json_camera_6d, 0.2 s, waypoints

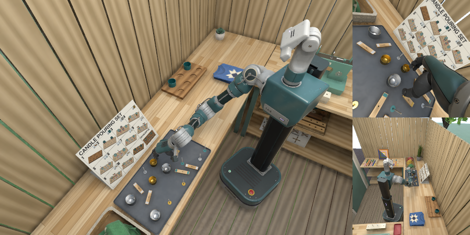R -63 214 1183, 8 61 79, -98 -8 16, 65, tips 15 7 124, 24 87 125, 6 87 125, -10 40 66, -21 39 60. Base. Camera 1187, -6 -61 -79
{"arm": {"position": [-0.063, 0.214, 1.183], "rotation": [-0.164, 0.787, -0.594, -0.984, -0.084, 0.160], "gripper": 0.065, "thumb": [0.015, 0.007, 0.124], "index": [0.024, 0.087, 0.125], "middle": [0.006, 0.087, 0.125], "ring": [-0.010, 0.040, 0.066], "little": [-0.021, 0.039, 0.060]}, "base": [0.000, 0.000, 0.000]}

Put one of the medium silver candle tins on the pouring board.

{"arm": {"position": [-0.063, 0.234, 1.177], "rotation": [-0.166, 0.784, -0.598, -0.983, -0.087, 0.158], "gripper": 0.065, "thumb": [0.015, 0.006, 0.124], "index": [0.024, 0.087, 0.125], "middle": [0.006, 0.086, 0.125], "ring": [-0.010, 0.040, 0.065], "little": [-0.021, 0.039, 0.060]}, "base": [0.000, 0.000, 0.000]}
